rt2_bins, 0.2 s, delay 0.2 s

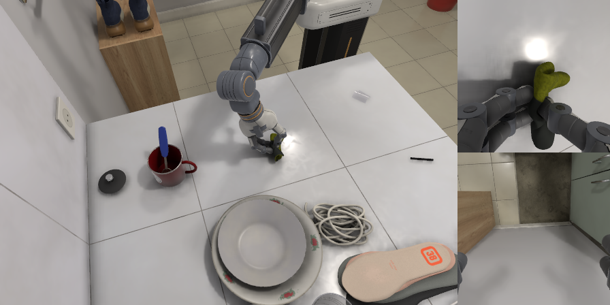R 668 46 257, 0 0 -100, 0 100 0, 126, tips 0 -75 146, 12 74 147, -12 74 147. L 387 633 29, -35 9 -93, -90 23 36, 0, tips 0 11 145, 12 -7 146, -12 -6 146. Camera 599 1068 696, -12 -56 -82, -96 29 -6

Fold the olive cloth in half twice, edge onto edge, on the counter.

0 128 128 128 128 128 128 0 128 128 128 128 128 128 128 128 128 131 128 126 122 103 128 255 128 128 128 128 128 128 128 128 128
